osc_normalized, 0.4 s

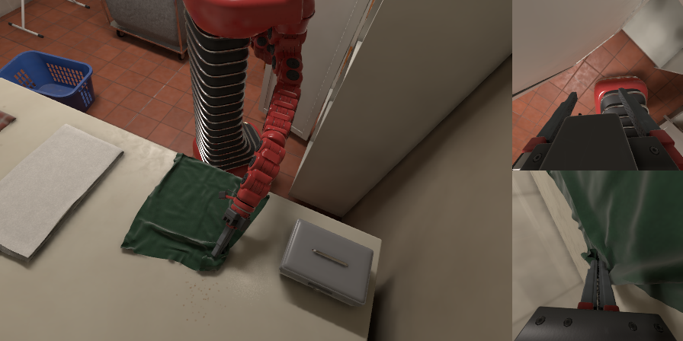R -386 -824 926, -69 -51 -52, 62 -3 -79, 2. L 407 169 697, 0 0 -100, 0 -100 0, 80. Camera -451 -1032 1750, 29 45 -84, 92 -38 12

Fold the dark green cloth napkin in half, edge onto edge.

[-0.006, 0.006, -0.009, 0.312, 0.236, 0.223, 0.94, 0.000, 0.000, 0.000, 0.000, 0.000, 0.000, -1.00]
